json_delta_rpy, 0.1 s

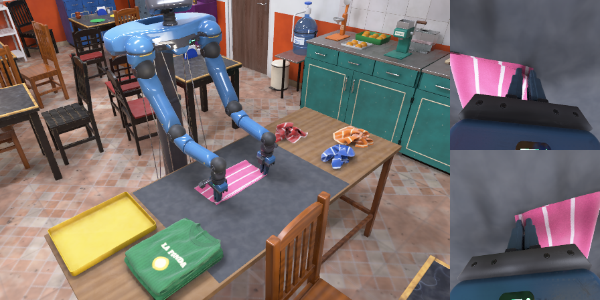R 594 -182 823, -10 0 -99, -99 2 10, 7. L 595 151 822, -11 1 -99, 99 0 -11, 15. Base. Camera 1628 -953 1981, -65 52 -56, 64 76 -3

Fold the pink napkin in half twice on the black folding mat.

{"right": {"position": {"x": 1.4, "y": -0.1, "z": 0.4}, "rotation": {"roll": -0.1, "pitch": -0.1, "yaw": 0.0}, "grip": 0.22}, "left": {"position": {"x": 2.0, "y": 0.5, "z": -0.2}, "grip": 0.31}}
